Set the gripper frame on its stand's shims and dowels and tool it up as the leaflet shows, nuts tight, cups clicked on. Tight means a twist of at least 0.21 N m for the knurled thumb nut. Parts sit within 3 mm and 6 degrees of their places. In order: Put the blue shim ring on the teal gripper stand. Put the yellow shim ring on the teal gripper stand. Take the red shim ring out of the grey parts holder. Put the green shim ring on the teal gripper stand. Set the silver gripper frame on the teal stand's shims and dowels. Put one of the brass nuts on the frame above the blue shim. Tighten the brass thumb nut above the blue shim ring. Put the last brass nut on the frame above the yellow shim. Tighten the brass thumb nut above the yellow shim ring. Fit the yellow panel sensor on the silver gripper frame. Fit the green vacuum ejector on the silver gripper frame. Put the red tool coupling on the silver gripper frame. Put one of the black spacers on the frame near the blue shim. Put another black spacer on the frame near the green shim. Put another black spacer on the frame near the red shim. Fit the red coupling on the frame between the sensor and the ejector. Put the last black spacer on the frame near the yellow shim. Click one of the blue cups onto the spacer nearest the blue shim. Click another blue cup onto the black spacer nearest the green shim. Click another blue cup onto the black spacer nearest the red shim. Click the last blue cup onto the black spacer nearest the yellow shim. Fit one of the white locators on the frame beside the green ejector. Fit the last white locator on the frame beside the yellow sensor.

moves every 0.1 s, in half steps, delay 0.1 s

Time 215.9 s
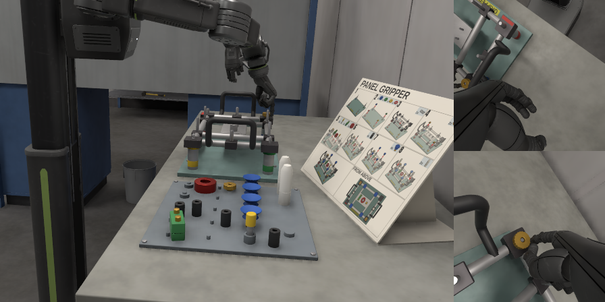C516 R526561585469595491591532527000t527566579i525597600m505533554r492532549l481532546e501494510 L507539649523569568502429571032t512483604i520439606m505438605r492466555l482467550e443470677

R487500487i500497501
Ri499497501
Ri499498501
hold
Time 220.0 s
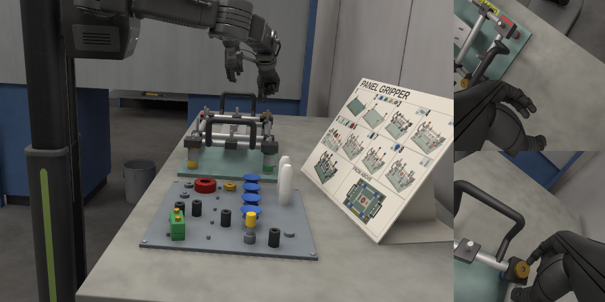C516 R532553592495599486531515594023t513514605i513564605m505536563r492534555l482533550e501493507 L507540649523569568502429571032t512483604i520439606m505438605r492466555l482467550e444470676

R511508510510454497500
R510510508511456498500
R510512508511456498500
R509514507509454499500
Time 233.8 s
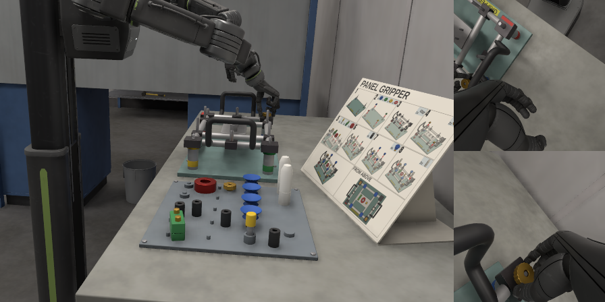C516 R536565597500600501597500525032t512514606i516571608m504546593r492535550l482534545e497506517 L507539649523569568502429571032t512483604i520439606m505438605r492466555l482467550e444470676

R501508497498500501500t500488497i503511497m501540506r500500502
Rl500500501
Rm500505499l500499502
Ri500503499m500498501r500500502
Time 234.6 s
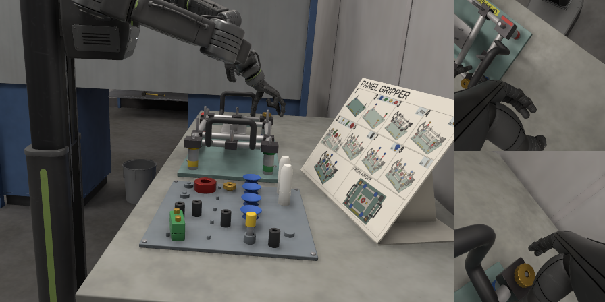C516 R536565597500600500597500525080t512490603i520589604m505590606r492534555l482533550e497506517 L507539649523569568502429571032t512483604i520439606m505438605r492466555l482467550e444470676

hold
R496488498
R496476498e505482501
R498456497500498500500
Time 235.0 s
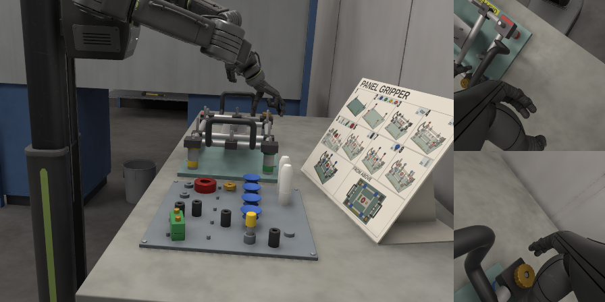C516 R536565597500600500597500525080t512490603i520589604m505590605r492533556l482533550e497506517 L507540649523569568502429571032t512483604i520439606m505438605r492466555l482467550e444470676

R497436495500494500500t500508502i500497501m500497500
R497412490500490500500t500513501i500492501m500492500e516452476
R494394482500486500500t500516501i500488501m500488500e521424464
R491380468500482500500t500512500i500489500m500488500e523400456
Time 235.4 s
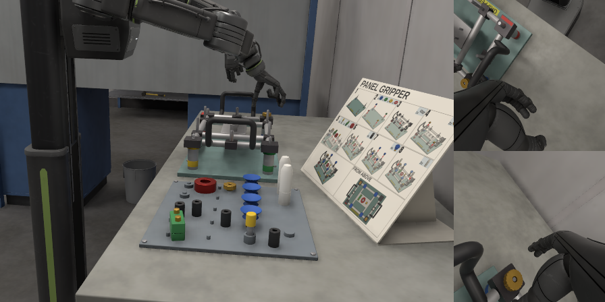C516 R536555596500600500596500527077t512496604i520586605m505587605r492533556l482533550e499500515 L507540649523569568502429571032t512483604i520439606m505438605r492466555l482467550e444470676

R487376454500482500500t500511500i500490500m500488500e518392440
R481378437500480500500t500507500i500489500m500488500e510392427
R478386423498480501500t500504500i500498500m500495500e500396414
R474398409499480503500t501514498i500496499m500496499r500501499e492418400
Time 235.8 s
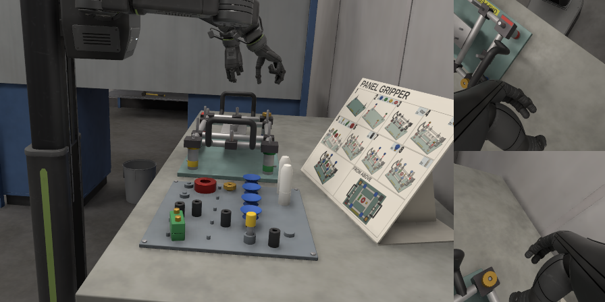C516 R534532588501600500592499539046t512511605i520569606m505570605r492533556l482533550e502478501 L507539649523569568502429571032t512483604i520439606m505438605r492466555l482467550e444470676

R472410398499482503500t500501500i500498500m500498500e483440389
R469424388499482503500t500501500i500495500m500496500e475460378
R467438380498480501500t500505500i500495500m500495500e465472374
R464454372498480501500t502521495i499490499m500490498r500500498l500500498e455486369
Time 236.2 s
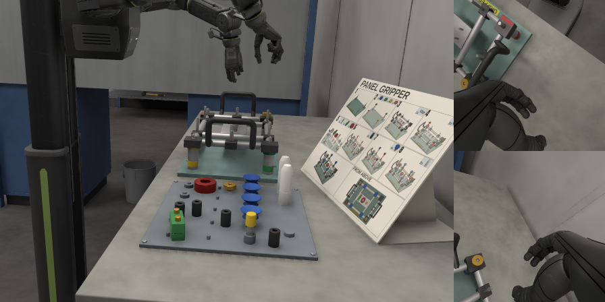C516 R530518574501600500588499548039t513516604i520567605m505567605r492534555l482533550e500470486 L507540649523569568502429571032t512483604i520439606m505438605r492466555l482467550e444470676

R465464370499480503500t500498500i500499500m500499500r500499501l500500501e444494370
R463480366499480503500l500500501e433504370
R463490366499480503500
R463504366498480501500
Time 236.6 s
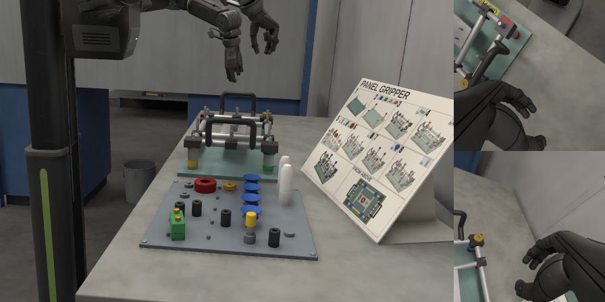C516 R524512552501600500582499558030t513520604i520563605m505563605r492533555l482533550e491469463 L507540649523569568502429571032t512483604i520439606m505438605r492466555l482467550e443470677

R463516366498480501500m500501500
R464528368498482501500
R465538370499482503500
R466550376499480503500
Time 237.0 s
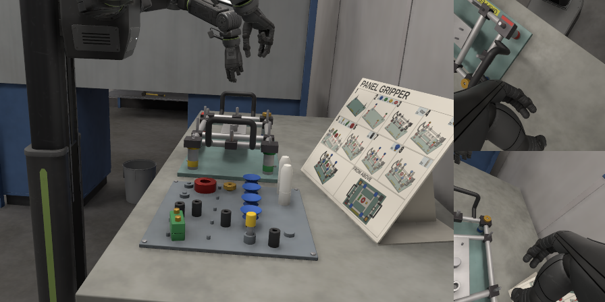C516 R518514526501600500573499568038t513514604i520564605m505565605r492533556l482533550e469475438 L507539649523569568502429571032t512483604i520439606m505438605r492466555l482467550e444470676

R467562380499480503500
R468574387498480501500
R469582393500482500500
R473590402500482500500
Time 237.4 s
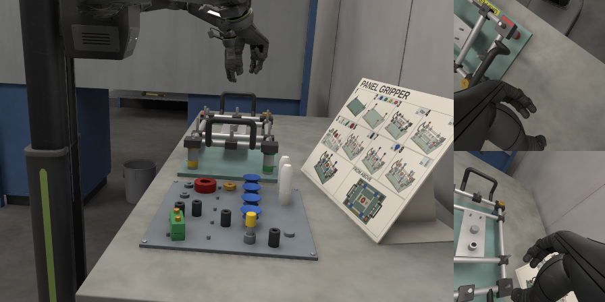C516 R513524508500600500566500575038t513514604i520564605m505565605r492533556l482533550e454480430 L507539649523569568502429571032t512483604i520439606m505438605r492466555l482467550e444470676

R475598410498482501500
R477606421498480501500
R480614431498480501500
R483622443499480498500
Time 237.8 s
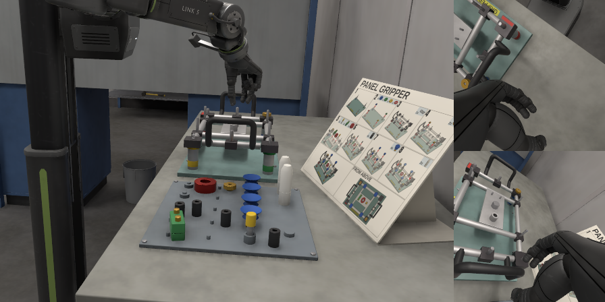C516 R509540492500600500557500582038t513514604i520564605m505565605r492533556l482533550e440483426 L507539649523569568502429571032t512483604i520439606m505438605r492466555l482467550e444470676

R486624453499482498500
R489622465499482498500
R492614475497484499500
R494598485497486499500
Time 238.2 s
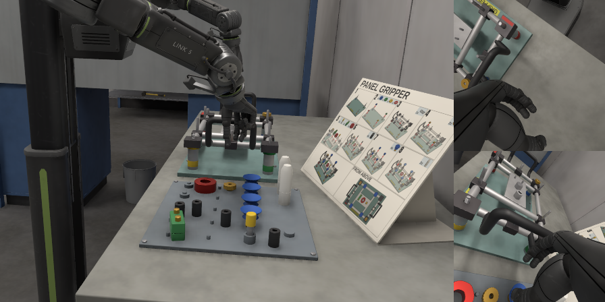C516 R506565482500600501546499589038t513514604i520564605m505565605r492533556l482533550e443487426 L507539649523569568502429571032t512483604i520439606m505438605r492466555l482467550e444470676

R495580491499488498500
R496556498
R497534499500496500500
R498516501
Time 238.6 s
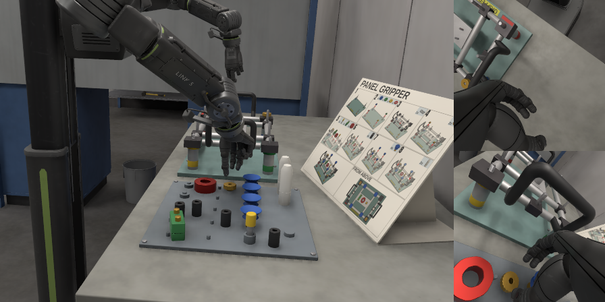C516 R506578481500600500540500592038t513514604i520564605m505565605r492533556l482533550e448491428 L507539649523569568502429571032t512483604i520439606m505438605r492466555l482467550e444470676

hold
hold
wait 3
R497500502
R498500504
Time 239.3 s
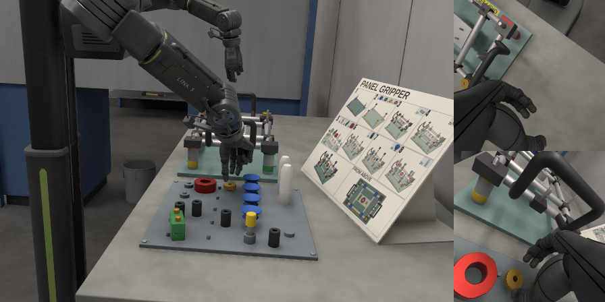C516 R506580481500600500540500592038t513514604i520564605m505565605r492533556l482533550e449491428 L507539649523569568502429571032t512483604i520439606m505438605r492466555l482467550e444470676

hold
hold
R498498501
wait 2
R497510499e511498503
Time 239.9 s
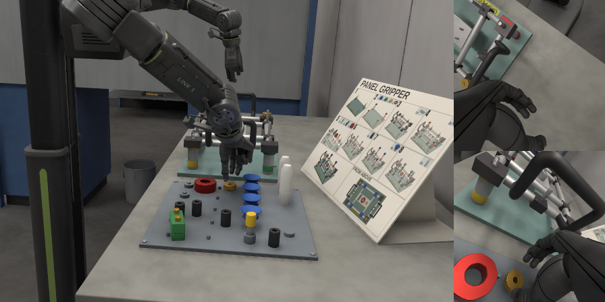C516 R506580481500600500540500592038t513514604i520564605m505565605r492533556l482533550e449491428 L507539649523569568502429571032t512483604i520439606m505438605r492466555l482467550e444470676

R497522499
R500532500
R500532500t500503500i500497500m500498500
R498524501t500505500i500495500m500495500
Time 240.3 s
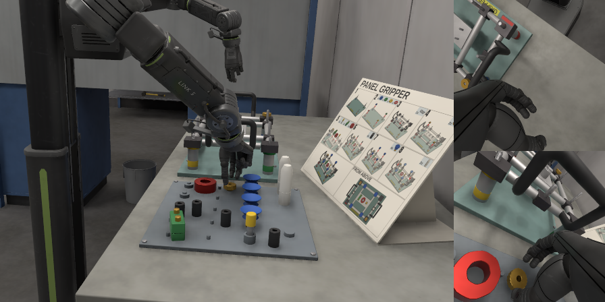C516 R506583481500600500540500592038t513514604i520564605m505565605r492533556l482533550e451492429 L507539649523569568502429571032t512483604i520439606m505438605r492466555l482467550e444470676

R497512499i500495500
R497504499t500504500i500495500m500495500
Rt500504500i500495500m500495500
Ri500495500m500495500
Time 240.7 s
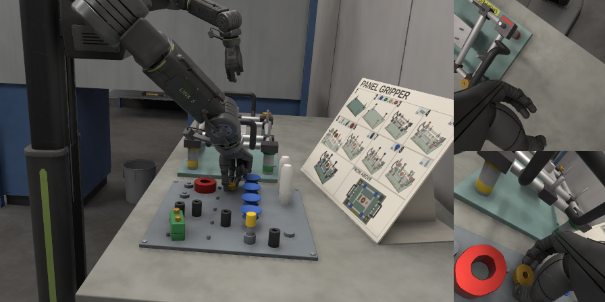C516 R506586481500600500540500592027t513519604i520558605m505559605r492533556l482533550e452493430 L507539649523569568502429571032t512483604i520439606m505438605r492466555l482467550e444470676

Rt500499500i500499500m500495500
Rt501510498i499495499m500496499r500501499l501500499
Rt502522494i499490497m500492497r500500497l501500498
R497488499t503531488i498486495m500488494
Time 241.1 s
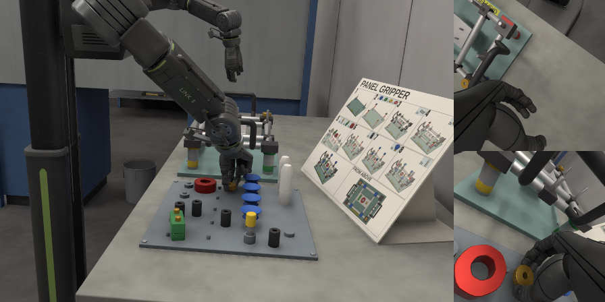C516 R506586481500600500540500592023t513520604i520556605m505556606r492534555l482533549e452493430 L507539649523569568502429571032t512483604i520439606m505438605r492466555l482467550e444470676

R497476499499496498500t503529489l500500498
R498454501499488498500t503529489i498484495m499485494r500500497l500500498
R498434501500480500500m499485494
R498408504500470500500l500500498
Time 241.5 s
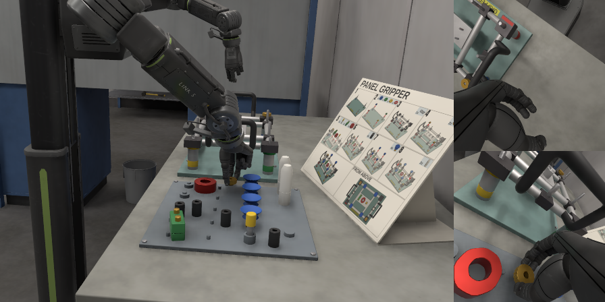C516 R506581481500600500536500593022t513522604i520556605m505557605r492533552l482533547e451492429 L507539649523569568502429571032t512483604i520439606m505438605r492466555l482467550e444470676

R496392505500464500500r500500498
R493378509500458500500
R490370511501454502500r500500498l500501498
R488366514501452502500
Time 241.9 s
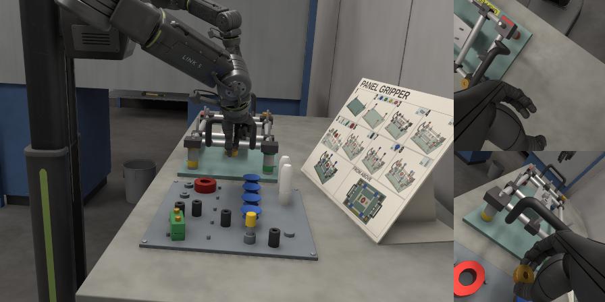C516 R505563482501600500515500599022t513521604i521555605m506556605r492533550l482533546e446487427 L507539649523569568502429571032t512483604i520439606m505438605r492466555l482467550e444470676

R485366518501452502500
R479368524501452502500r499501499l500501499
R474370531499454503500
R468376540499454503500
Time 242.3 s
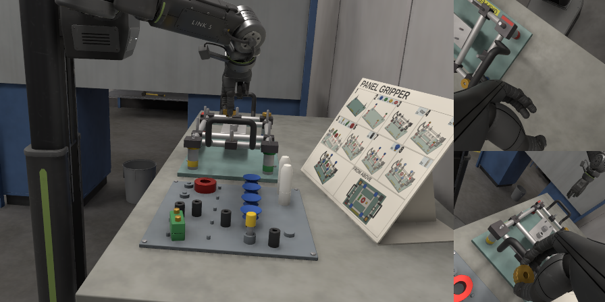C516 R503540485501600500487500599022t513521604i521555605m506556605r492534548l482535544e445484427 L507539649523569568502429571032t512483604i520439606m505438605r492466555l482467550e444470676

R460384551500454500500
R453404562501454502500r500501499l500500499e539476512 Le500500500
R446430569501458502500e540470516
R441468574499460503500e545474518
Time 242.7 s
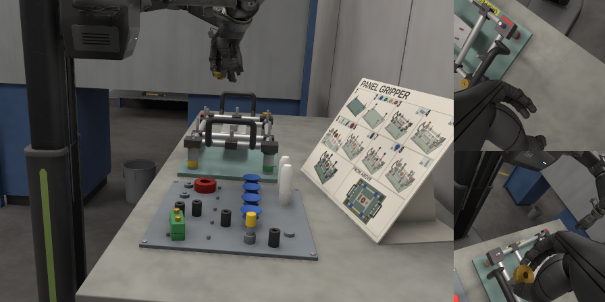C516 R496521494501600500460500592022t513521604i521555605m506556605r491535548l482535543e449481428 L507539649523569568502429571032t512483604i520439606m505438605r492466555l482467550e444470676

R440506575501462502500
R444550570501460502500
R450582564501456502500
R459606552501454502500
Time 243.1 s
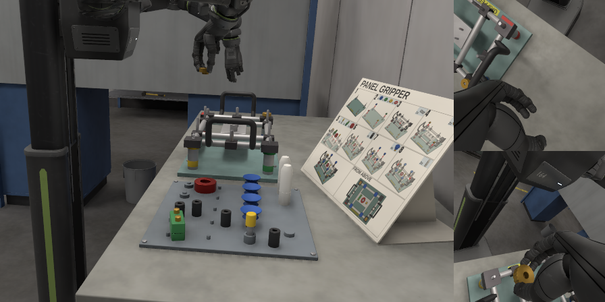C516 R486525508500600499437501578022t513521604i521555605m506556605r492535547l482535543e460479432 L507539649523569568502429571032t512483604i520439606m505438605r492466555l482467550e444470676

R466618541503454501500e566528538
R475618529502456499500
R482610517502460499500
R487592510502466499500
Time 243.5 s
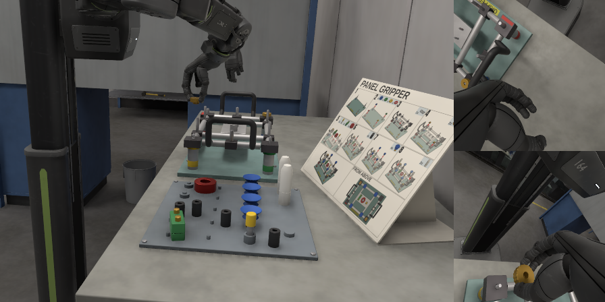C516 R482544513500600500421500561022t513521604i521555605m506556605r492535547l482535543e468483437 L507539649523569568502429571032t512483604i520439606m505438605r492466555l482467550e444470676

R491574505500474500500t504529489r500501500
R495552503500482500500
R497532499
R497516499501496497500
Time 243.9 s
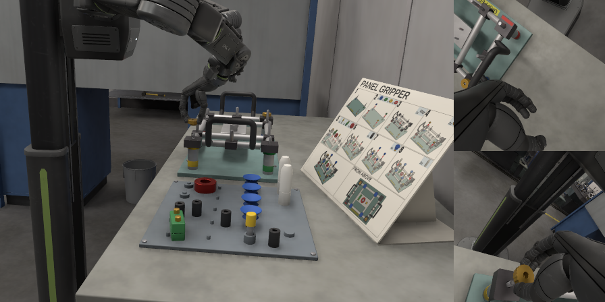C516 R481556515499600500412499548022t513521604i521555605m506556605r492536547l482535543e474489442 L507539649523569568502429571032t512483604i520439606m505438605r492466555l482467550e444470676

hold
R497500499
hold
hold
hold
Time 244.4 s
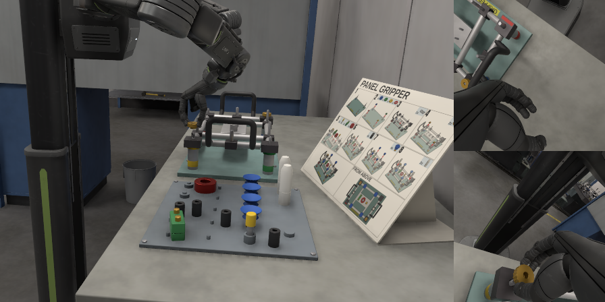C516 R481558514500600500412500547022t513521604i521555605m506556605r492536547l482535543e475489442 L507539649523569568502429571032t512483604i520439606m505438605r492466555l482467550e444470676

R500504500
R500510500
R500514500501500502500
R498516501
R498514501
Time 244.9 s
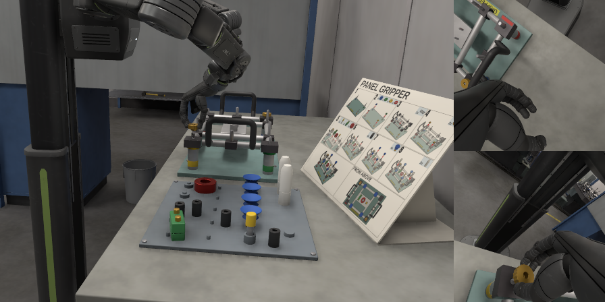C516 R481559515500600500412500547022t513521604i521555605m506556605r492536547l482535543e475490443 L507539649523569568502429571032t512483604i520439606m505438605r492466555l482467550e444470676

R498514501t505530488
R499514498
R497514499
hold
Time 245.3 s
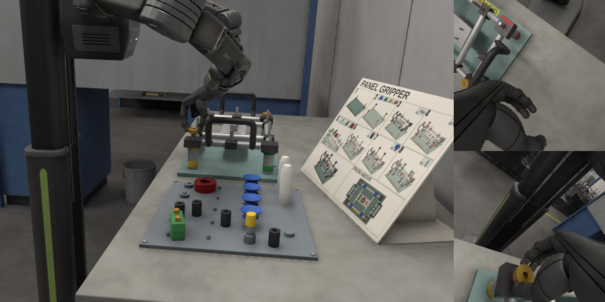C516 R481562515499600500412499547022t514521604i521555606m506556605r492536547l482535543e476491443 L507539649523569568502429571032t512483604i520439606m505438605r492466555l482467550e444470676

R497504499
hold
Rt502529489
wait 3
R499500498
R498500497
hold
hold
R499500498502526499500t502533485i497482493m499483492e486492488
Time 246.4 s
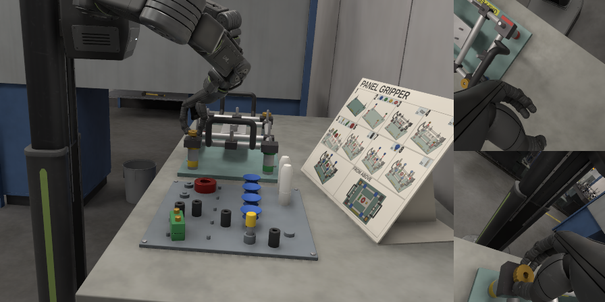C516 R481563515499600500412499547021t514521604i520555606m506556605r492536547l482535543e476492444 L507539649523569568502429571032t512483604i520439606m505438605r492466555l482467550e444470676

R499500498502552499500t503539479i497479491m499480490
R499500498500582500500t504540479i496478491
R499500498500596500500t505540478i496479491m497479489
R500500500500606500500t508540478m494478489
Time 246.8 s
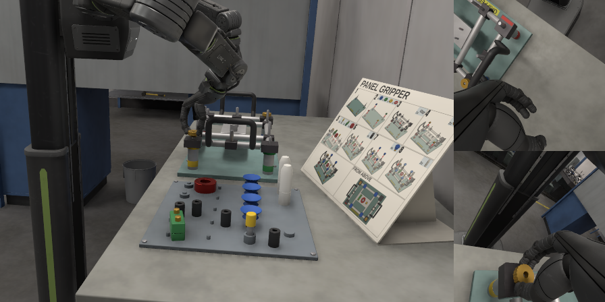C516 R481563515500600501426499568021t511522604i521554605m511557605r492536547l482535543e471491440 L507539649523569568502429571032t512483604i520439606m505438605r492466555l482467550e444470676

R501500502502608499500
R501500502502604499500
R498498501502590499500t506531487i494484494m505485493
R498498504502560499500t502510497i497494498m503497499
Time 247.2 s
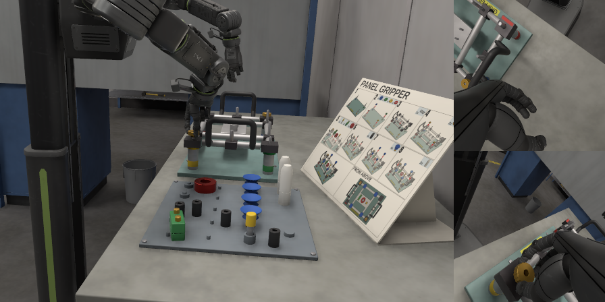C516 R482563514500600500481500598016t511524603i525555605m499552603r492536547l482535543e458490432 L507539649523569568502429571032t512483604i520439606m505438605r492466555l482467550e444470676

R498498504502530499500t499499500i499499500m501503501
Rt500498500i499500500m500503500
Rt500498500i499501500m500504500
Rt501499500i499502500m500504500
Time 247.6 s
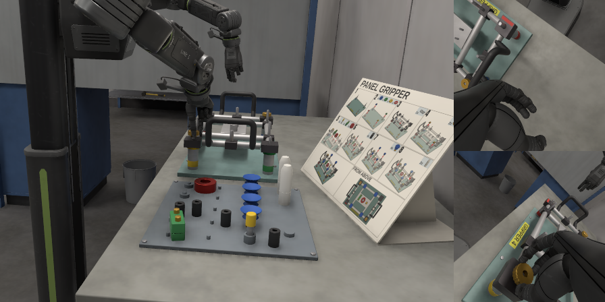C516 R482563515501600500507500600022t510521604i524556605m501555604r492536547l482535543e453490430 L507539649523569568502429571032t512483604i520439606m505438605r492466555l482467550e444470676

Rt501495500i500506500m500507501r500499501l500500501
Rt502492500i498509500m502509501r500499504
Ri497507500m503506501r500499503l501498504
Rt502497500i497503500r500499506l500499503
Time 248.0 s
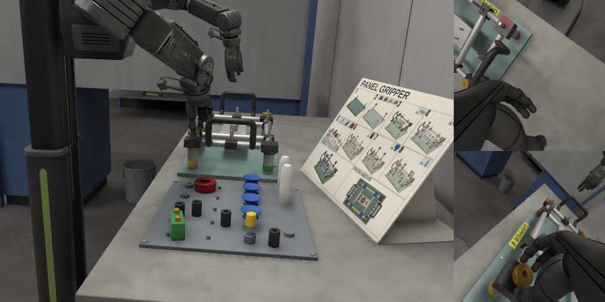C516 R482563515501600500507499600033t511516604i523562605m501562605r492535548l481535543e453490430 L507539649523569568502429571032t512483604i520439606m505438605r492466555l482467550e444470676

Rm502500500l501499505
R497498499t501501501m502500500
Rr500500502l501499503
Rl500500501
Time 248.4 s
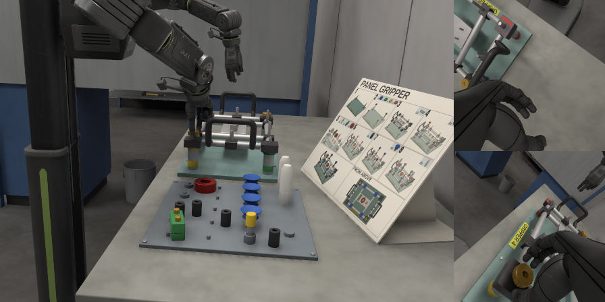C516 R482563515501600500507500600039t513513604i521565605m504565605r492534554l482533548e453490430 L507539649523569568502429571032t512483604i520439606m505438605r492466555l482467550e444470676

R498496501t500501500l500500501
R498488501i499500500
R498480501500498500500
R498474501498488501500
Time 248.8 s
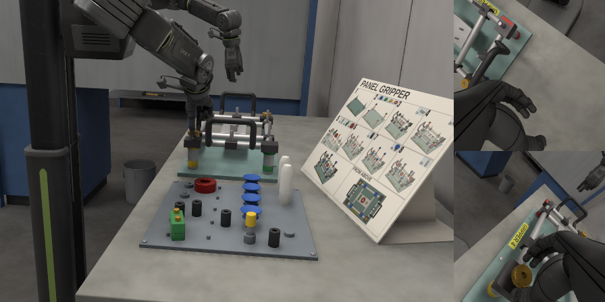C516 R482562515501600500507500600038t513514605i520565605m505565605r492534555l482533550e453490429 L507539649523569568502429571032t512483604i520439606m505438605r492466555l482467550e444470676

R498474501496476500500
R499478503495466499500e530486512
R500482504493460500500e539486514
R503484505493456500500e543490519
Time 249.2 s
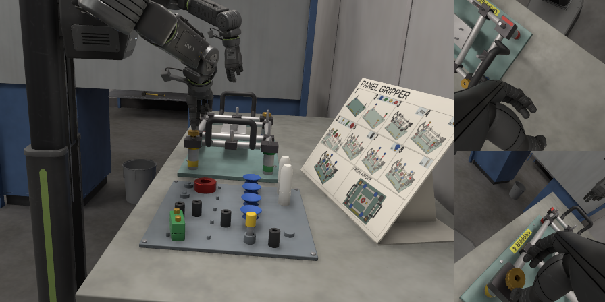C516 R482558515501600498493502600038t513514605i520565605m505565605r492534555l482533550e455488430 L507539649523569568502429571032t512483604i520439606m505438605r492466555l482467550e444470676

R503484505493456500500
R502484508492456498500
R503486510492456498500
R504488511492454498500
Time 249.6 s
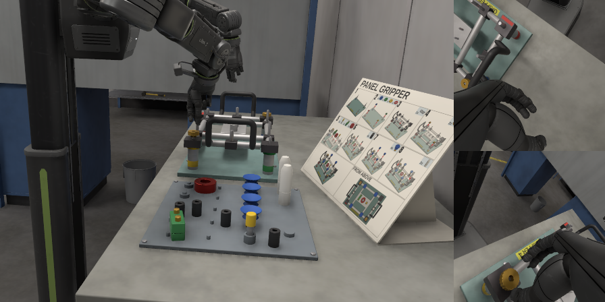C516 R482555516503600494467507594038t513514605i520565605m505565605r492534555l482533550e462487433 L507539649523569568502429571032t512483604i520439606m505438605r492466555l482467550e444470676

R506490510494454497500
R507490512492454495500
R506490510492456495500
R504492511492456495500
